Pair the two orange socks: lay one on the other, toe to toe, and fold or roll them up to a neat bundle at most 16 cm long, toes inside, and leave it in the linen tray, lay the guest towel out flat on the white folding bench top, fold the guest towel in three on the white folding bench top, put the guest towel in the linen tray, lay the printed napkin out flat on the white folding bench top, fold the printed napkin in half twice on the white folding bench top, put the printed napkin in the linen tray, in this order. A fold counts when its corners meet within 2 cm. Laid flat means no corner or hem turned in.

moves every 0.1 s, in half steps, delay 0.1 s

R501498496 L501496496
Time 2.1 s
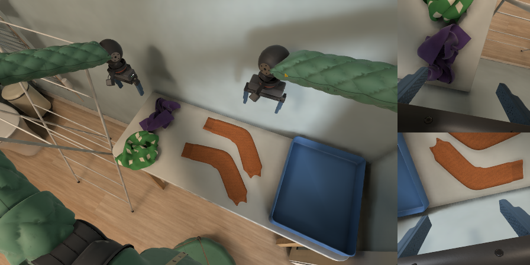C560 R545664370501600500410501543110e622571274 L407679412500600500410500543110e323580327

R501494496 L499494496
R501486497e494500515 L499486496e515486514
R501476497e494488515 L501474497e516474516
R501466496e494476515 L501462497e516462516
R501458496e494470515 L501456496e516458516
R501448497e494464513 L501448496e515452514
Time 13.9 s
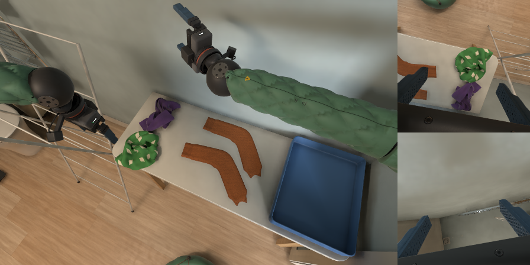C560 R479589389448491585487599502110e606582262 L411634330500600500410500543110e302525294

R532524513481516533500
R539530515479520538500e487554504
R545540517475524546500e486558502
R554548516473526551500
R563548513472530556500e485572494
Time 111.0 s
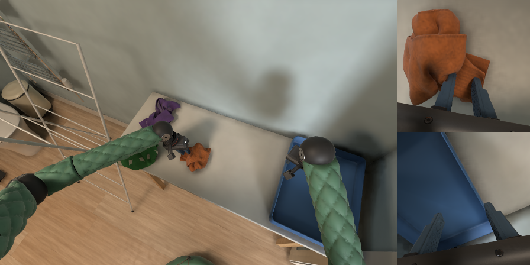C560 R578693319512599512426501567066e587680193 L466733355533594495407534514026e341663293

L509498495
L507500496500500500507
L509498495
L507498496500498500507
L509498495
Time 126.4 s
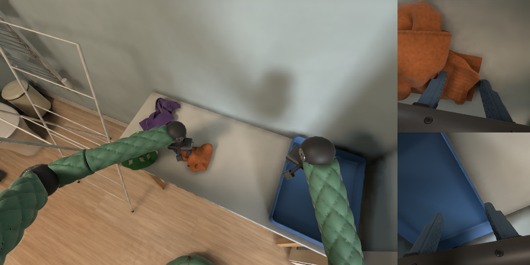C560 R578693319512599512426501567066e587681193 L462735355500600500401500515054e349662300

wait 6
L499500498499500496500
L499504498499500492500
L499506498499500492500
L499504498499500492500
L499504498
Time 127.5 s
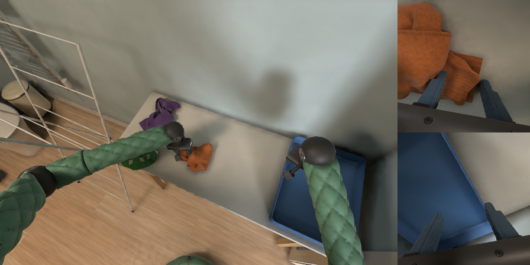C560 R578693318512599512426501567066e587681193 L462736355506600499401506515053e347662299

hold
L499504498500500500495
hold
L500506500
hold
L501504497500500500490
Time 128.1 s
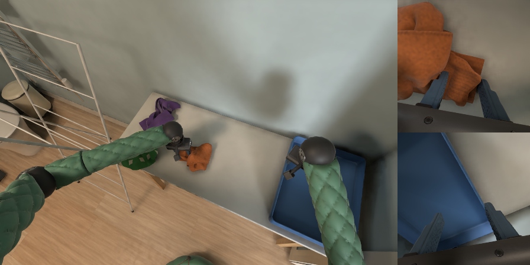C560 R578693318512599512426501567066e587681193 L462736356507600499401507515049e347662299

L503504497500500500490
L503504495500500500496
L503506495e513500506
L503506495501500502493
L504506494
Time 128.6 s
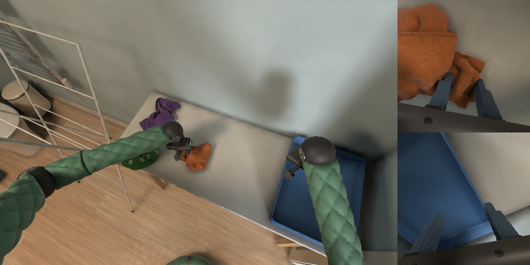C560 R578693319512599512426501567066e587680193 L462736356507600499401507515029e347662299

L504506494501500502494
L504506494
L504506494501502502494
L506506494
L504506494500500500493
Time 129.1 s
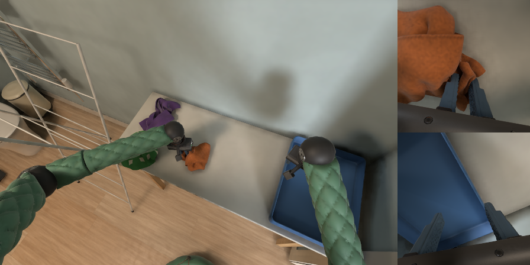C560 R578693318512599512426501567066e587680193 L463735355507600499401507515016e348662300

L504506494
L502508493499500503496
L504508492
hold
L502508493500500500500
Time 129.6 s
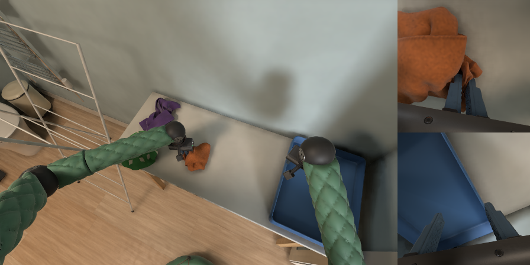C560 R578693318512599512426501567066e587680193 L464735355506600499401506515008e349662300

hold
hold
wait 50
L504498494
L506486494
L507476496
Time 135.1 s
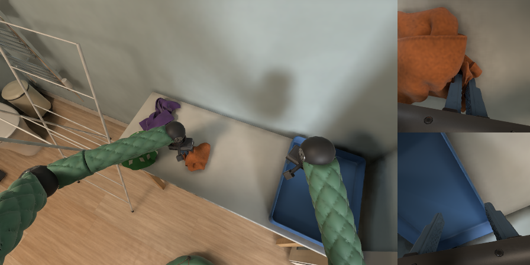C560 R578693319512599512426501567066e587681193 L465735355507600499401507515008e349662300

L505470496
L505470496
L505470496
L504472499
L502474499
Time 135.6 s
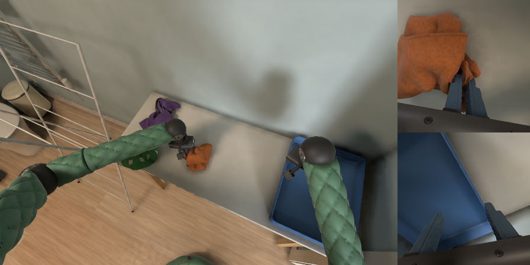C560 R578693318512599512426501567066e587680193 L466728355507600499401507515007e348661301

L502482499
hold
hold
hold
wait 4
L528482489499502498500
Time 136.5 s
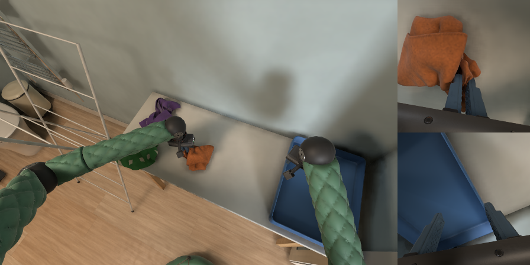C560 R578693319512599512426501567066e587680193 L466726355506600499401507515007e348660302

L554466480500504494500
L568456478500504494500
L565454481498504494500
L560452483498504492500
L555450482499504492500
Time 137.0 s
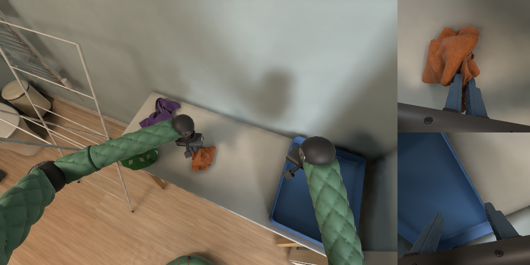C560 R578693319512599512426501567066e587680193 L480717351511599498402511518007e357663304

L554448484499504492500e541500522
L550448486498504494500
L544450486498504494500
L541448484499504492500
L537448484498504488500
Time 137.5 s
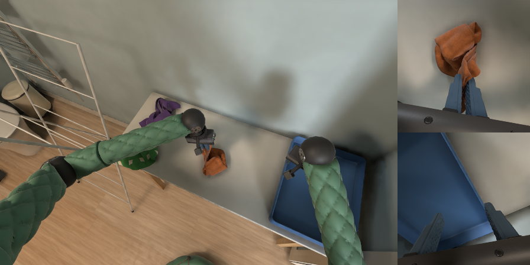C560 R578693319512599512426501567066e587681193 L493704347517598496404518521007e365663308

L537442484496504487500
L537438486496504487500
L538436488496504487500
L539434485495504485500
L539434483495504485500
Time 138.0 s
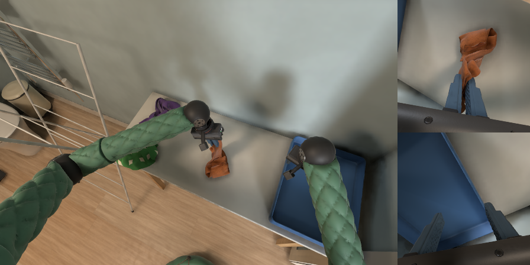C560 R578693318512599512426501567066e587681193 L503688344529595492408530524007e371663311

L537432484497504484500
L533430485497504484500
L532428488495504485500
L532424489495504485500
L530422488496504487500
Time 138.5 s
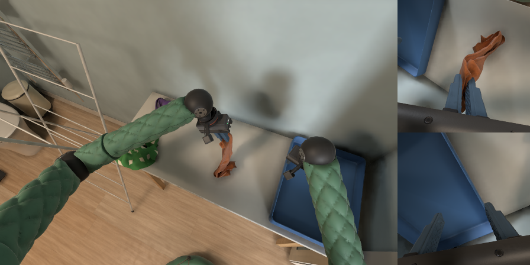C560 R578693318512599512426500567066e587681193 L513671341541590487414543525007e377662313

L527422487496502487500
L525422486495502485500
L523416486497504484500
L523412486497504484500
L521412487495504485500
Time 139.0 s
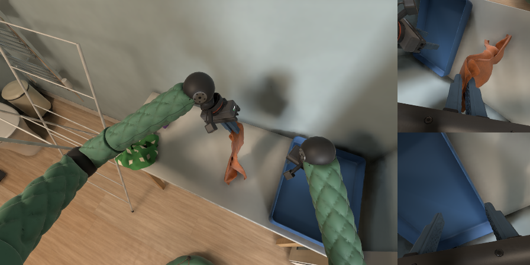C560 R578693318512599512426500567066e587681193 L520650338552584483421555526007e383660317

L520412489495504485500
L516420492496504487500
L510450497497502490500
hold
hold
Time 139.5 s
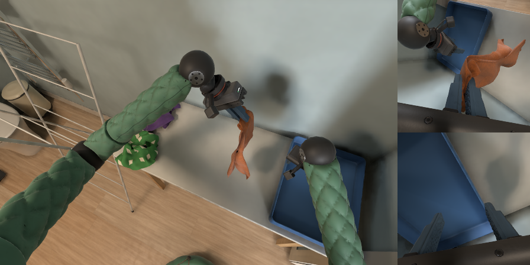C560 R578693318512599512426500567066e587681193 L524632336560577478428564526007e388657319

hold
hold
hold
hold
hold
